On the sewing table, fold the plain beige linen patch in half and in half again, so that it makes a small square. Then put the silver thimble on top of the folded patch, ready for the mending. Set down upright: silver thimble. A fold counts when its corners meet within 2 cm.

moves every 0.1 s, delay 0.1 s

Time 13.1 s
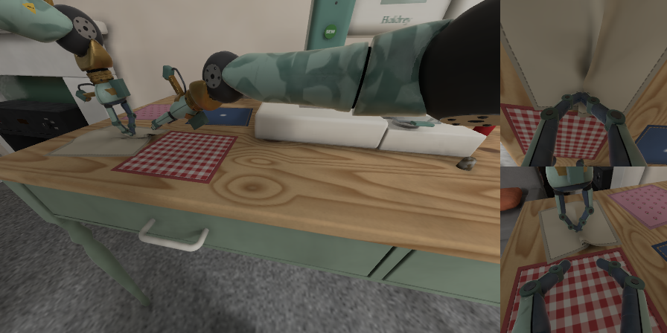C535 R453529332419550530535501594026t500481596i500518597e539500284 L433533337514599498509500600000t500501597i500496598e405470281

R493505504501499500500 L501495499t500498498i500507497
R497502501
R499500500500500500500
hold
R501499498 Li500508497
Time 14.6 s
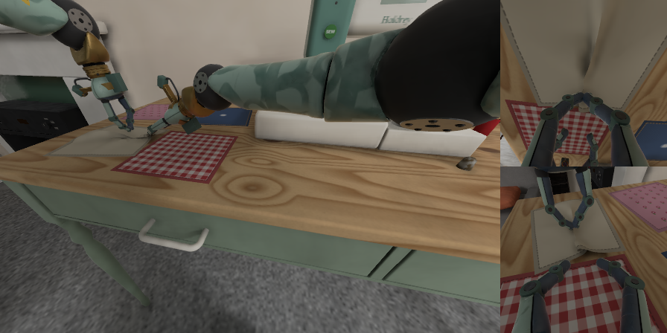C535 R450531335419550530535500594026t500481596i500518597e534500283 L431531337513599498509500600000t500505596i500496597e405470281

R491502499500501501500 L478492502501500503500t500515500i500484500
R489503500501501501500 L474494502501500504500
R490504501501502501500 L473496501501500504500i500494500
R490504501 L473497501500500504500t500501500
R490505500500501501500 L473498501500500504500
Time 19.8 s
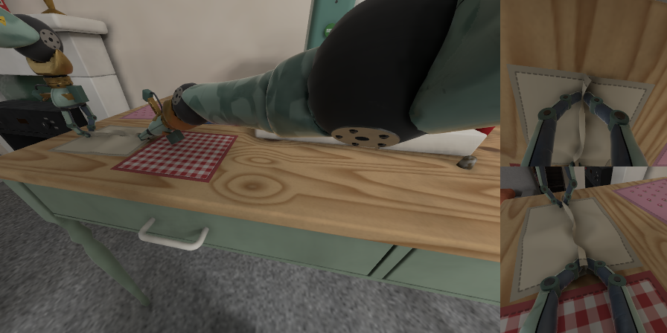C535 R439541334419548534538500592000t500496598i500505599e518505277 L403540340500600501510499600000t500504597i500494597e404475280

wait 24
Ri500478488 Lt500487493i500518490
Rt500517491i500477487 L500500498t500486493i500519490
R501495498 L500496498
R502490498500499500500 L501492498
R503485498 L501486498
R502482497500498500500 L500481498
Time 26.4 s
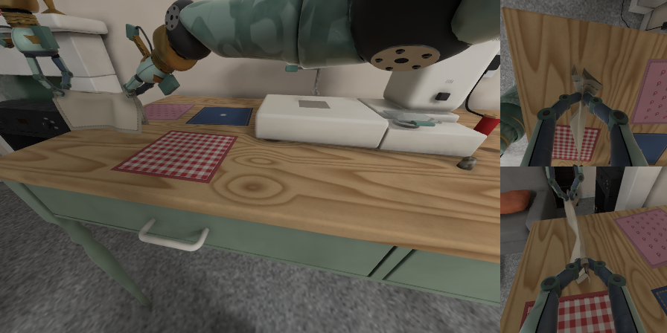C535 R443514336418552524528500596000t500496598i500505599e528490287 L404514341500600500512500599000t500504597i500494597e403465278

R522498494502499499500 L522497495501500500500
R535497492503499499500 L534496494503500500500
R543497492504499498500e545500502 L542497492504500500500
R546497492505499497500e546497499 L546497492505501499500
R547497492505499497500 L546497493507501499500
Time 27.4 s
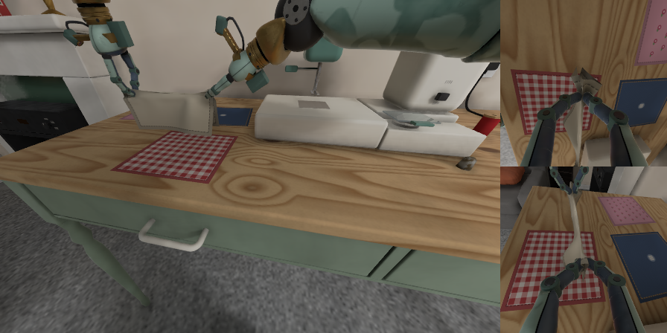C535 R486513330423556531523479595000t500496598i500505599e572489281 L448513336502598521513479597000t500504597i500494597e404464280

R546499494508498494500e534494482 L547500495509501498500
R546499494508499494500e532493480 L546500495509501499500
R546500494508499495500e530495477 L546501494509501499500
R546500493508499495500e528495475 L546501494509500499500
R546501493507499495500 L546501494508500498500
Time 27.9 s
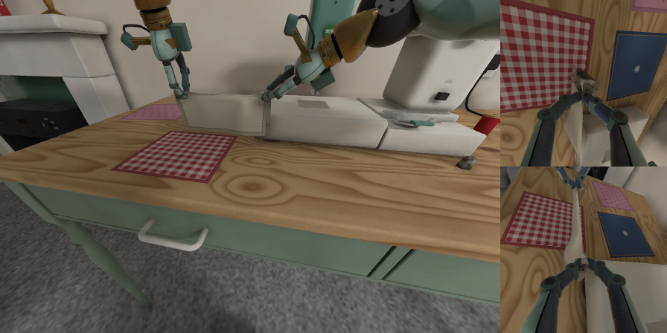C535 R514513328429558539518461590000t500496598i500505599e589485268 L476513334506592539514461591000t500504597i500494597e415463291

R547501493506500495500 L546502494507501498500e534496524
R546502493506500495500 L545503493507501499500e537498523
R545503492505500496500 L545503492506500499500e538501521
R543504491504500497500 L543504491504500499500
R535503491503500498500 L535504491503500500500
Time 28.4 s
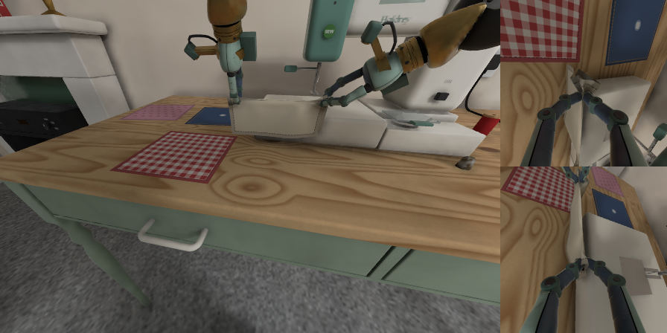C535 R537515324433559544515452586000t500496598i500505599e600484252 L498515331508588548514452587000t500504597i500494597e434463303

R524504491502500499500 L524504491502500500500
R511506487 L510506488
R501507483 L500508484
R496508479 L496508479
R495508477 L494508476
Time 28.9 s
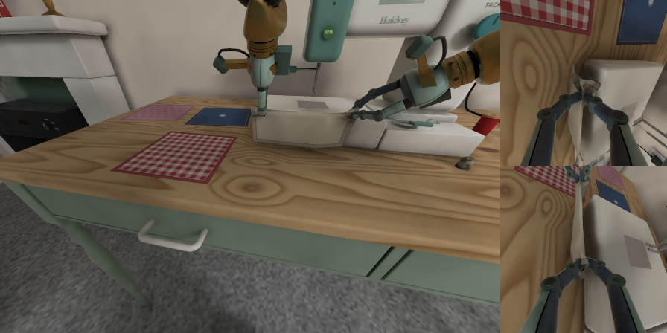C535 R543519317433559545514450586000t500496598i500505599e604484244 L504519323508587549514450586000t500504597i500494597e440466305

R495508476 L495508476
R495507476 L495508477e500503501
R495509476 L495509476
R496510477 L495510477
R496512478 L496512478
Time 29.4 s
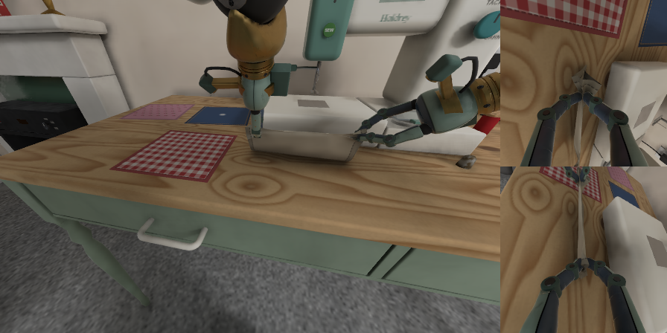C535 R541527305434559547516450585000t500496598i500505599e605486235 L503527312509587549516450585000t500504597i500494597e441472308

R496513480 L496514480
R496514482 L496515482
R497514483 L496514483
R497514484 L497514485
R497513487 L497513488
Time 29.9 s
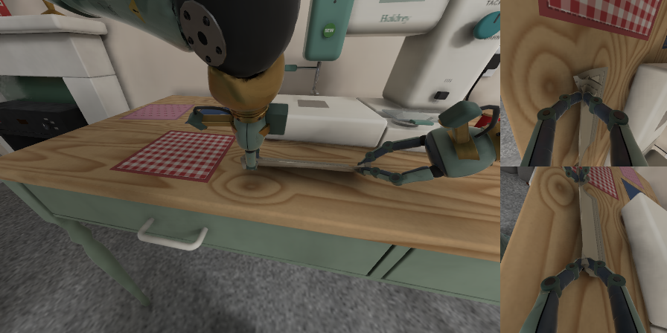C535 R537537292433559546515450586000t500496598i500505599e605488228 L499537298508587549514450586000t500504597i500494597e442480304

R498508493 L498508492
R499502497
L499500499
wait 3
R498500500 L498499500
R497500500 L497500500
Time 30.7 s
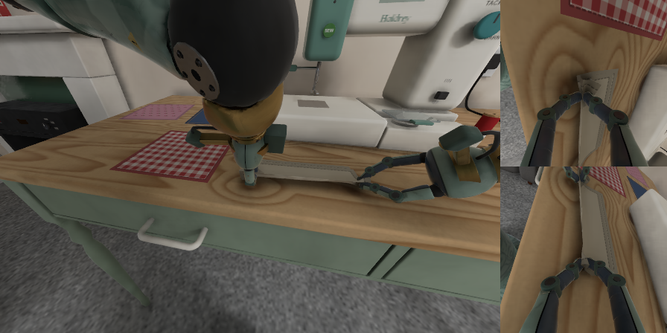C535 R537538291433559546515450586000t500496598i500505599e605489228 L499538297508587549514450586000t500504597i500494597e442482304

R498500500
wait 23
Rt500516491
Rt500510494i500484491 Lt500492495i500513493
Rt500497497i500500496 Lt500504498i500500498
Rt500486498i500512498 Lt500514499i500489499
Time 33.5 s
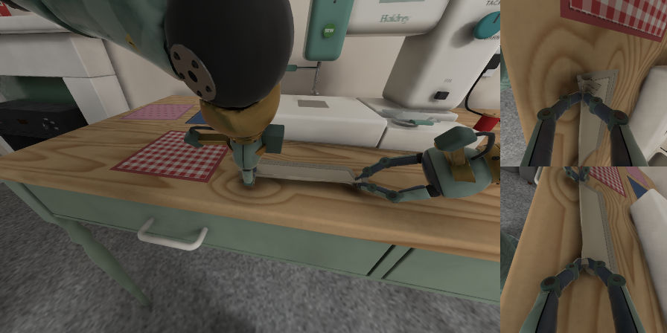C535 R537538291433559546515450586000t500494597i500505597e605489228 L498538297508587549514450586001t500506596i500494596e441482304

Rt500485499i500515499 Lt500515499i500486500
Ri500514500 Lt500512500
Rt500495500i500507500 Lt500505500
Ri500502500 Lt500501500i500498500
hold
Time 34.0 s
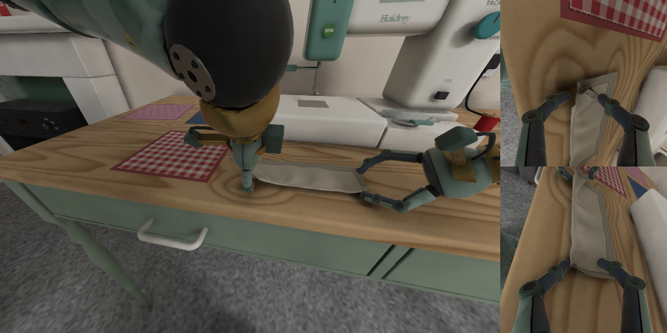C535 R537538291433559546515450586027t500481596i500519597e605489228 L498538298508587549514450586027t500520596i500481597e441482304

R498498498 L499498499e502496500
R498497497 L499497498
R498493496498500500500 L499493496498500500500
R498488495495499500500 L499488496495501501500
R498487494497495496500 L501488502494507501500
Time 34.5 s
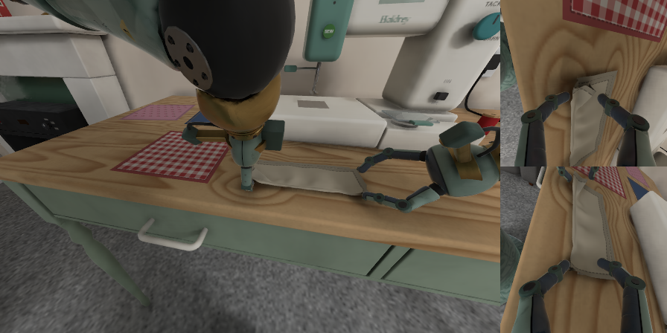C535 R536535289433561542513454588027t500481596i500519597e605488227 L498535297508589544517455588027t500520596i500481597e441479304

R497490493501490490500 L504490509494515500500
R494490492503486485500 L507491514494520500500
R492490491504483483500 L509490516493524500500
R489489491505481481500e498497519 L511490516492527501500e493481498
R486489492505479479500 L513490516491529502500e501481500
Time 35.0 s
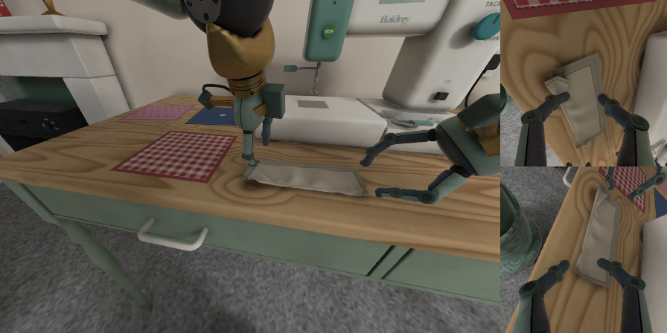C535 R533531285442576529477450583027t500481596i500519597e605486232 L503531304521594528549465580027t500520596i500481597e435471302

R484491495505478478500 L515491515491531503500
R481493497505477477500 L517493513492533504500
R479495501505477477500 L517496510492533505500
R479498504505477477500 L516499507492533507500
R481501508505478477500 L515501504494532507500
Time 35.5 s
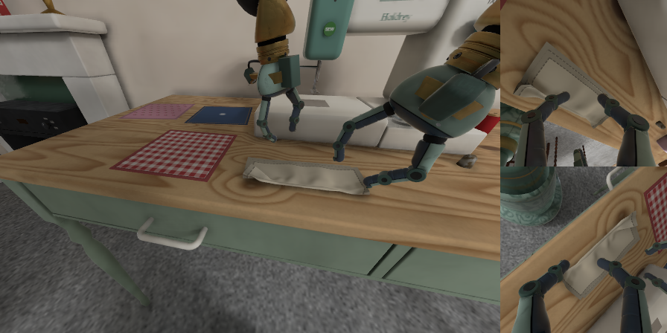C535 R524527289473595518423467555027t500481596i500519597e597486258 L515527313518598496593484535027t500520596i500481597e445466309

R482502510505479478500 L513502502495530507500
R485503512505480480500 L511504501496528508500
R488505513505481482500e470490529 L510505500497526507500
R491505513504484484500e475491522 L508504499498522506500
R493504511503487487500 L506504498498518506500
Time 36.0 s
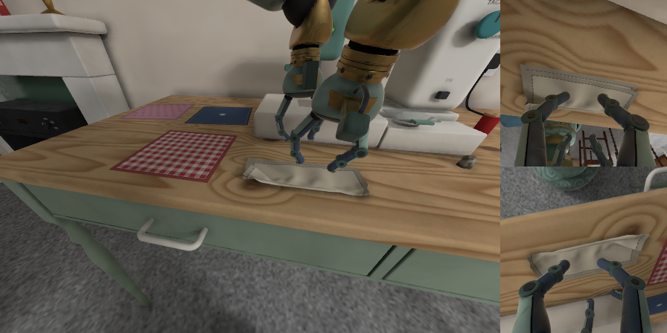C534 R517529295500598521402496521027t500481596i500519597e580482277 L519529313500599485600498490027t500520596i500481597e458468309

R496502506502493492500 L503503498499511504500
L501500499500504501500
hold
R500499499500500500500
hold
R500500499 L499500499
R500503499 L499503497
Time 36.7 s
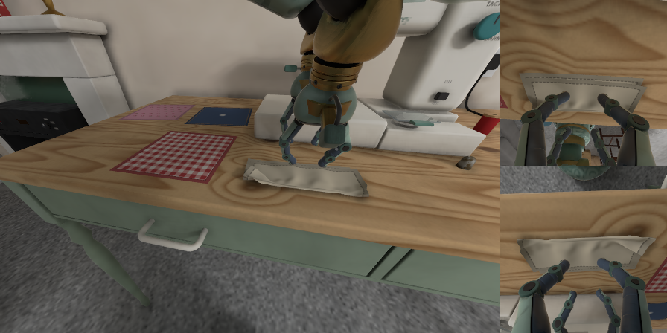C535 R518527296504597522401500516027t500481596i500519597e578479279 L520528313497599484599500484027t500520596i500481597e462467308

R499507499 L498506495499500500500
R499512499501499500500 L498511493497500500500
R499515498 L498514492496499501500
R500513498 L498513494496499501500
R500510499501500500500 L499510496
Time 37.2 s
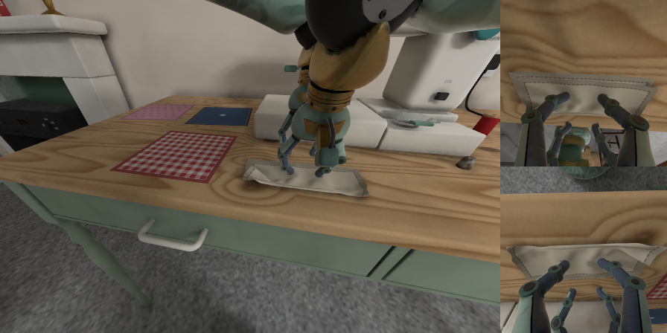C535 R518533296504597523401500516027t500481596i500519597e578483278 L520533310496598480599500485027t500520596i500481597e462471308

R499508499 L499508498499500500500
R499507499 L499507499
R500505499 L500505499
R500504499 L500503499
L499502499
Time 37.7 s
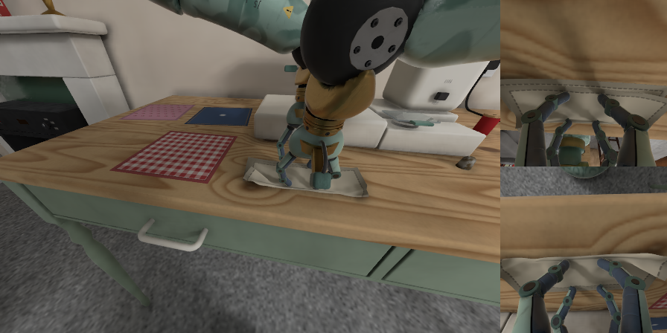C535 R518537296503597524401500516027t500481596i500519597e578485278 L520537309496597478599500485027t500519596i500481596e463473307

hold
hold
Lt500497500i500504500
Lt500493499i500511498
Rt500505500i500496500 Lt500490498i500515496
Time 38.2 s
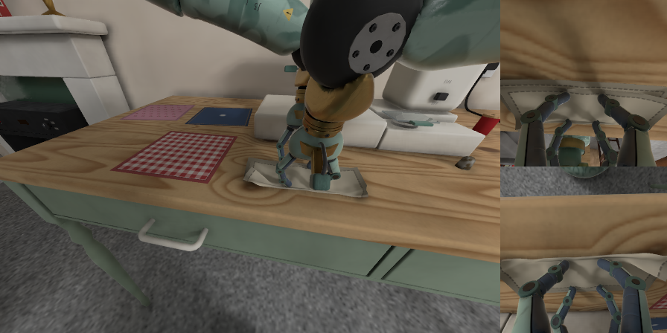C535 R516541294504597524401500516027t500481596i500519596e576489276 L518541307496597478599500484022t500518596i500484596e462477306

Lt500490497i500514495
Lt500492498i500510497
Rt500505500i500496500 Lt500494499i500506499
Ri500496500 Lt500495499i500504499
Rt500504500i500496500 Lt500495499i500505499
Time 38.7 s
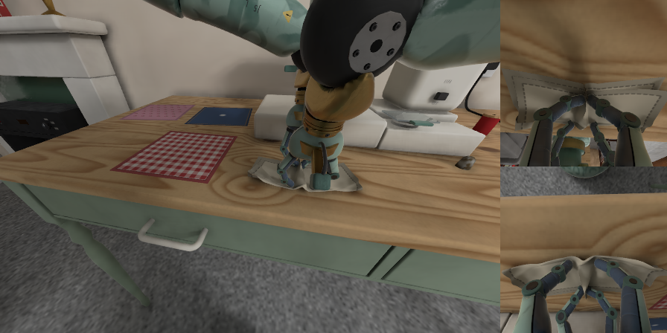C535 R516541294504597524401500516017t500486596i500514596e576489276 L518542307496597478599500484000t500508594i500497593e461477306

Rt500504500i500496500 Li500506498
Rt500504500i500496500 Lt500495499
Rt500504500i500496500 Lt500494498i500507497
Rt500504500i500496500
Rt500504501i500496501
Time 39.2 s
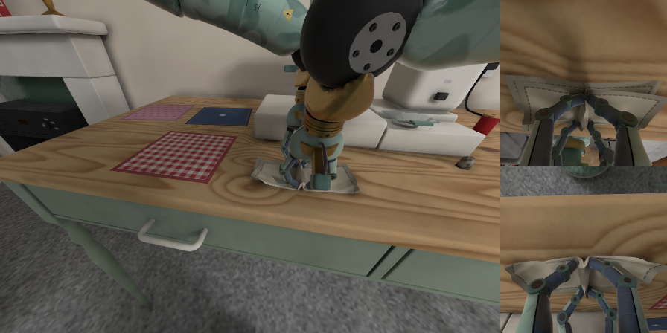C535 R516541294504597524401500516009t500490596i500509596e576489276 L518541307496597478599500484000t500507595i500496593e461477306

Rt500504501i500496501
Rt500498500i500496500
Ri500495500
Ri500495500
Ri500496500
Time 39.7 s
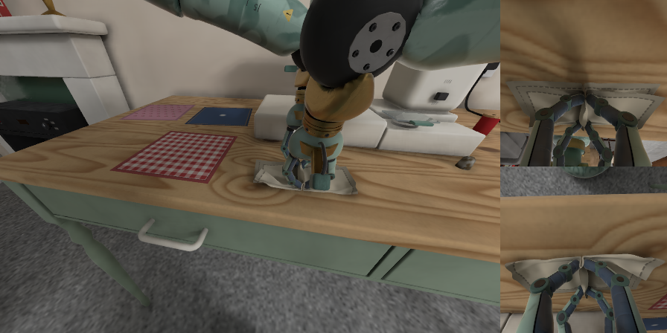C535 R516541294504597524401500516001t500491596i500503596e576489276 L518541307496597478599500484000t500507595i500496593e461477306

Ri500496501
Ri500496501
Ri500498500
Rt500506498i500493496
Rt500511496i500488492
Rt500511496i500486492
Ri500486492 Lt500494498
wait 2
R500501498t500511496i500485491 L500500499t500493497i500509496
R499500498t500512495 L500499500t500492497i500510496
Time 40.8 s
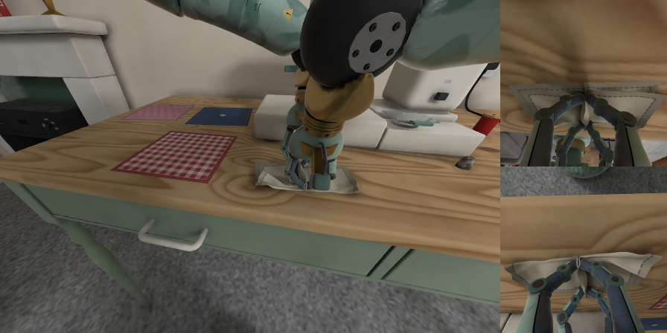C535 R516541294504597524401500516000t500490596i500501596e576489276 L518541307496597478599500484000t500507595i500496594e462477306

R499499498i500484490
hold
Rt500510496i500486492 Lt500491496i500511495
R500499499t500507498i500491496 L499499499
R500495499t500505498i500493496 L499495499
R500490499500500499500 L500490499500500499500
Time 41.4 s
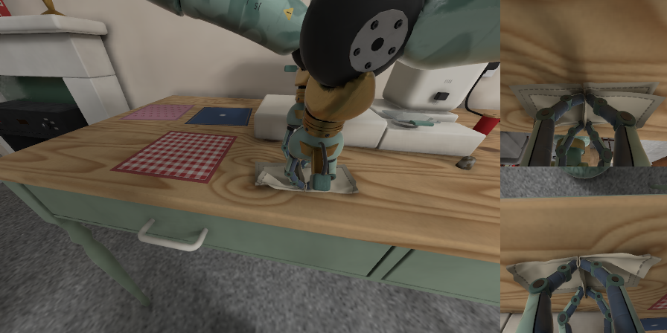C535 R518537296504597524401500516000t500490596i500501597e578485278 L520537310496597478599500485000t500507595i500496594e463473308

R500486499499500494500t500506498i500492496 L500486499499500494500i500512494
R500483499498500488500 L500483499498500488500
R502477499498500484500 L502477499497500484500
R507471498497499481500e483471514 L507471498497500481500
R514472497496499479500e484461512 L514472497497499479500t500490495
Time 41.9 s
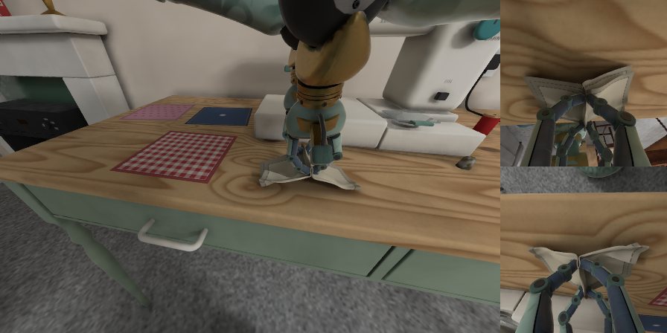C535 R519527295522595521403519515000t500490596i500501597e571476284 L521527310515596475597481485000t500507596i500497595e453470308

R520476497497500478500e486458508 L520476497497499478500
R525482497497500479500e490461503 L525482497497500479500
R527488496497500480500e491465501 L527488496497500480500
R524494496497500482500e491473500 L524494496497500482500
R517497497498500486500e488484501 L517497497498500486500
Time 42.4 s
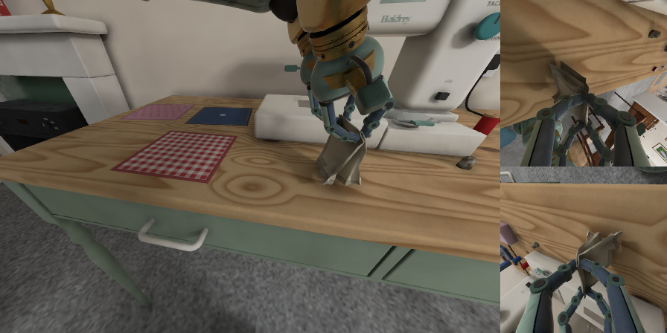C535 R532517294557580516418556512000t500490597i500501597e564456286 L534517308551581470582444488000t500507596i500497595e451476307

R509499499499500492500e492493501 L509499498499500492500
R503500499
hold
hold
L500499499
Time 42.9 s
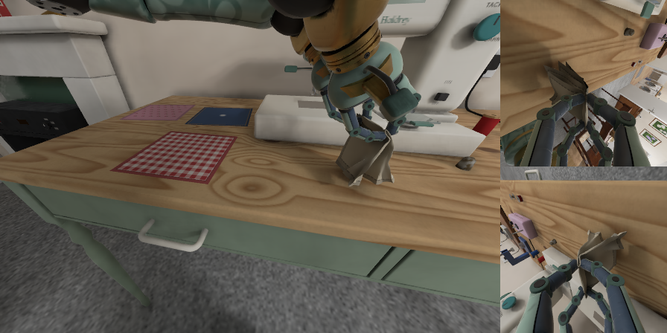C535 R536517294565574515424564511000t500490597i500501597e563454286 L538517308558575468576436489000t500507596i500497595e451478307

hold
hold
R500500498
hold
hold
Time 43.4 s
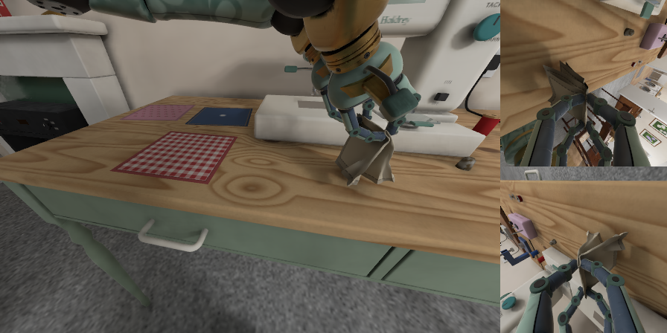C535 R536517293565574515424564511000t500490597i500501597e563454286 L538517308558575468576436489000t500507596i500497595e451478307

hold
hold
hold
hold
hold
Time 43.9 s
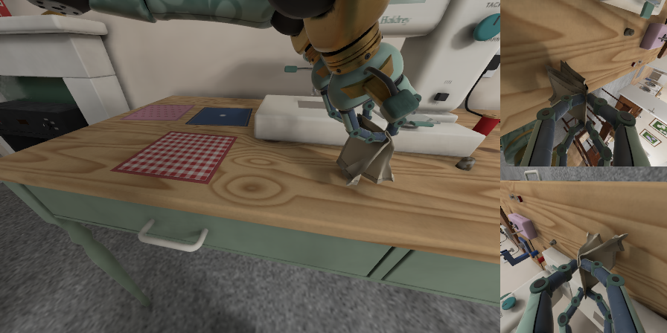C535 R536517293565574515424564511000t500490597i500501597e563454286 L538517308558575468576436489000t500507596i500497595e451478307

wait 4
R494504500e491499503 L494504500
R488508501e481498505 L488508501
R482507502e477501506 L481508501
R477504502e477505506 L477505502
R475503502 L475502502
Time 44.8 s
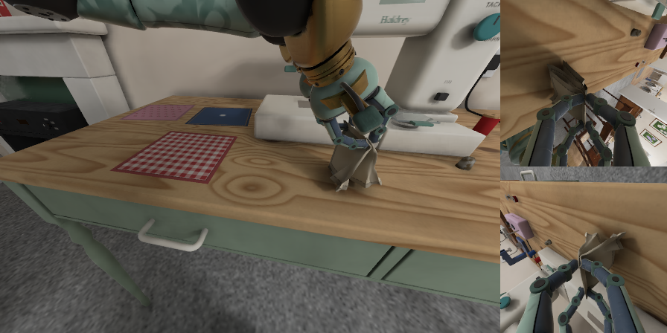C535 R528520295565574515424564511000t500490597i500501597e553454289 L530520309558575469576436489000t500507596i500497595e445480305

R476503502 L475503502
R477504502 L476504502
R477506503 L477506502
R477508503 L477508503
R477510502 L477510503
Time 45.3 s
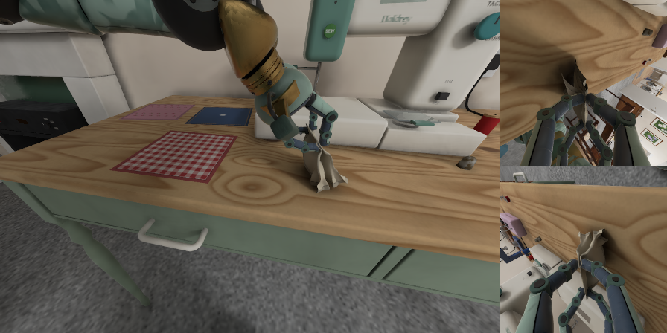C535 R515523297565574515424564511000t500490597i500501597e541459291 L517523311558575468576436489000t500507596i500497595e433481302

R477513502 L478512502e486503493
R478515502 L479514502e487503493
R480515502 L480515502
R482515502 L481516502
R483515502 L482515502
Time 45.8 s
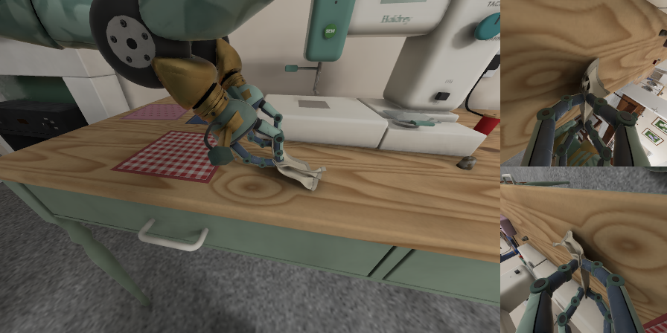C535 R504530298565574515424564511000t500490597i500501597e530467290 L506530312559575468576436489000t500507596i500497595e426484297

R485514501 L485513501
R491508500 L492507500
L498502499
L500500499
hold
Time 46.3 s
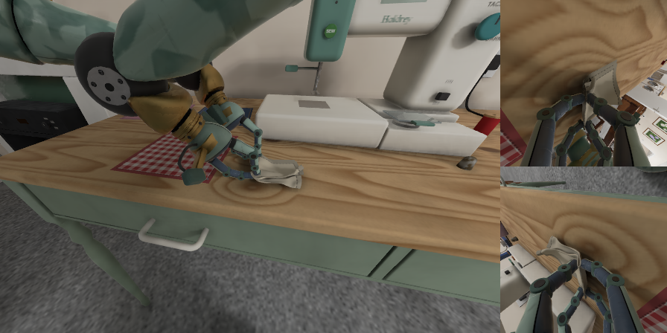C535 R499535299565574515424564511000t500490597i500501597e525471289 L501535313558575468576436489000t500507596i500497595e424485295

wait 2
R501499499 L502498499
R502499499 L503498499
hold
R501499499
hold
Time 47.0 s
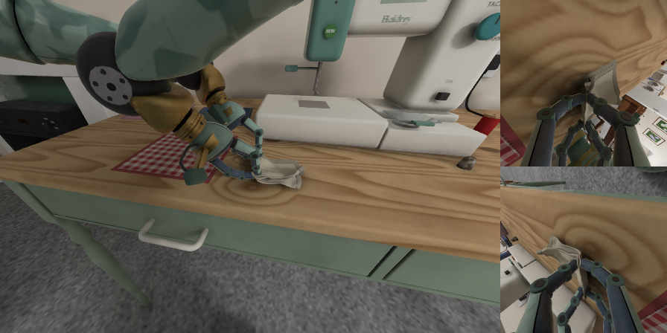C535 R499535299565574515424564511000t500490596i500501597e525471289 L501535313558575468576436489000t500507596i500497595e424485295

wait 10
Rt500505498i500492496 Lt500491496i500511495
Rt500500499i500500499 Lt500497498i500503498
Rt500493500i500512500 Lt500508500i500490501
Rt500490500i500519500 Lt500513501i500484502
Rt500490500 Lt500513501i500483502
Li500489501
Rt500498500
Ri500505500
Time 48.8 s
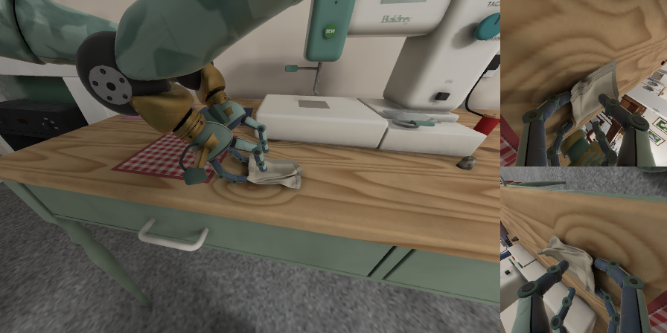C535 R499535299565574515424564511026t500479596i500517596e525471289 L501535313558575468576436489027t500521596i500483596e424485296

Ri500505500 Li500495501
R499498499i500506501 L499499499
R498496499500500501500i500506501 L498496499500500501500i500494501
R498491500501500504500i500506501 L497491499501500504500
R500485499501500507500i500503500 L498487499501500507500i500497501
R507479498500501508500i500499500 L499488500i500501500
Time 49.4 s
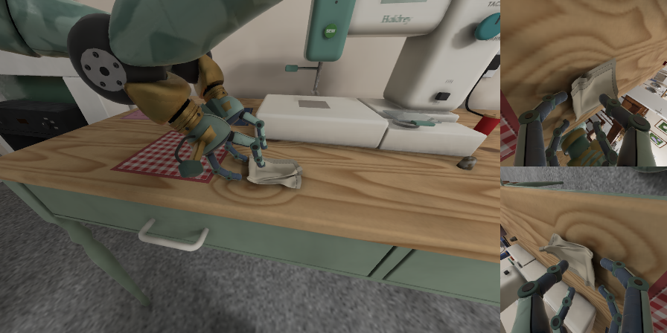C535 R498530299560579515420558511033t500479596i500523597e528468290 L500531313554579469580441488032t500521596i500477597e424482296

R518474498500502508500i500497500 L500489501501500502500
R534470500499504510500 L501486502502499504500
R547470502498504513500 L503482502504499507500
R555475504498504514500 L506482501505499509500i500501500
R558481505498504513500 L507483499505499510500
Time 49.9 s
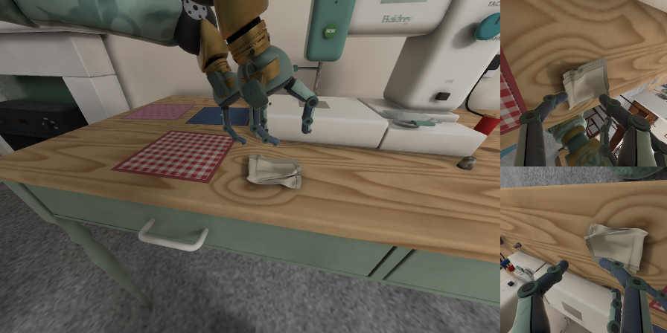C535 R521516301541591509410540516030t500479596i500520597e558457288 L501523315545586475586451486030t500521596i500479597e425477298

R560486506498504513500 L510485497506499511500
R560489507498505513500 L513488494506498511500
R561493507498505513500 L515492490506498511500
R561496507498504513500 L515496488506499510500e522486510
R561499508498504513500 L514499487505499510500
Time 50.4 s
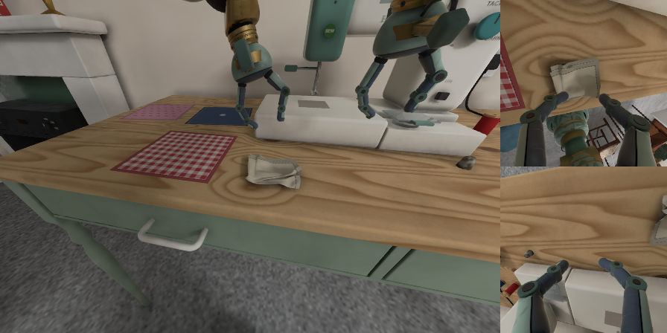C535 R553512305518598503404517522030t500479596i500520597e592457267 L508519311527595486594471484030t500521596i500480597e434469303

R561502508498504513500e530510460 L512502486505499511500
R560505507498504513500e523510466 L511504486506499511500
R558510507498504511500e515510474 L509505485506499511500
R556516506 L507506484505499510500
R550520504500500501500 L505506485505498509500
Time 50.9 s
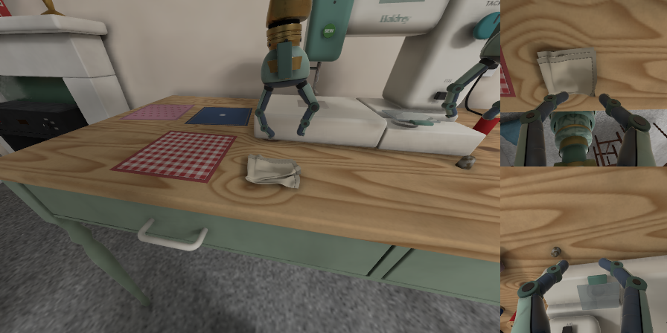C535 R583522307500600499404500528030t500479596i500520597e601467247 L511526301507600496598493484030t500521596i500480597e445469305

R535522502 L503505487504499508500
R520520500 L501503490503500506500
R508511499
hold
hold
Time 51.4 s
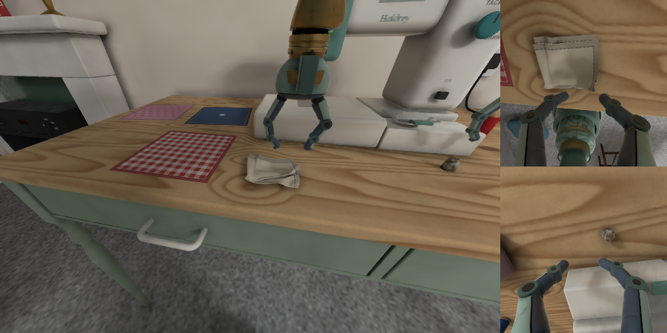C535 R593525309500600500404500527030t500479596i500520597e604467249 L513523301500600500599500485030t500521596i500480597e452464308

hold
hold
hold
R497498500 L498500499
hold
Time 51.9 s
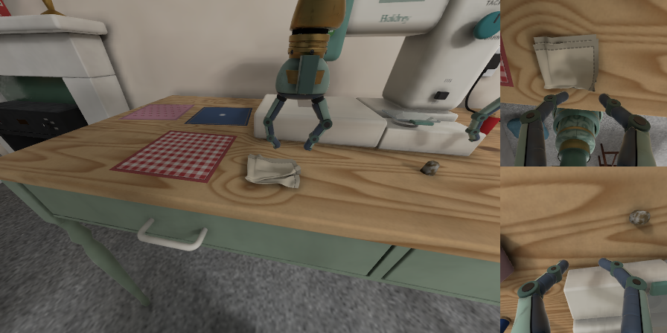C535 R593525310500600500404500527030t500479596i500520597e604467249 L513523301500600500599500485030t500521596i500480597e452464308

L498500499
hold
hold
R494499498 L494504503
R488499497 L490510506
R483499495 L492514505
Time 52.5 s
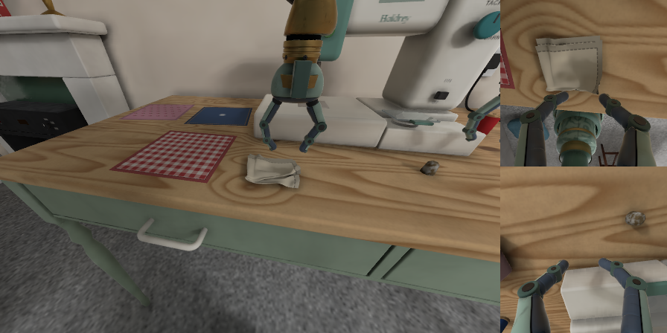C535 R589525309500600500404500527030t500479596i500520597e604467249 L510527302500600500599500485030t500521596i500480597e450465307

R479499494 L497516502
R477499494 L499515499
R477499494 L499513496
R477499494e497497507 L498511495
R478499495e497497507 L498510494
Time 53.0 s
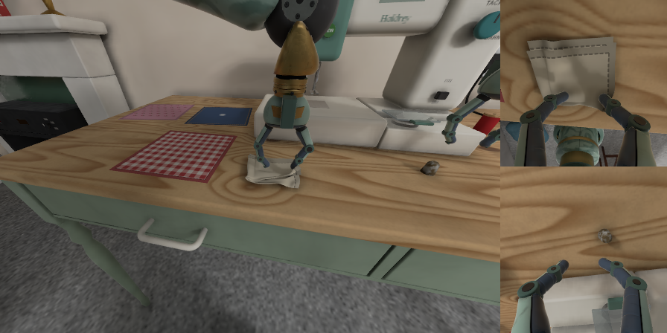C535 R579525306500600500404500527030t500479596i500520597e603466250 L510534302500600500599500485030t500521596i500480597e451470307

R481498496e497498507 L498508495
R486499496 L499506496
R493499497 L499503498
hold
R499499499 L499496499
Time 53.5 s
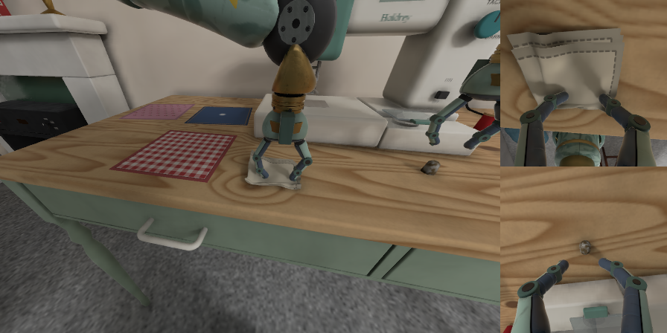C534 R572527306500600500404500528030t500479596i500520597e601468252 L509539301500600500599500485030t500521596i500480597e450474308

L499490499
L499483500
L499479501
L500478502
L500479502
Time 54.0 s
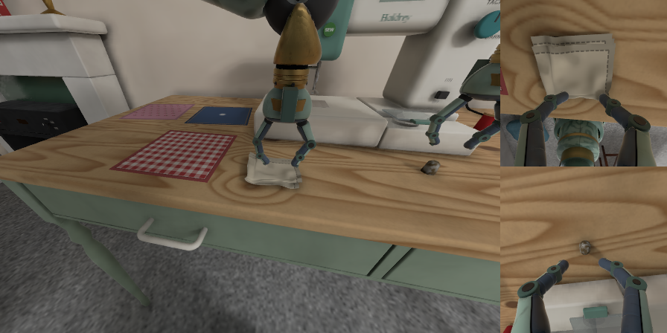C534 R572527306500600500404500528030t500479596i500520597e601468252 L509530302500600500599500485030t500521596i500480597e448470308

L500487501
L499495500
hold
hold
R499502500 L502505496
R499505500 L504512493
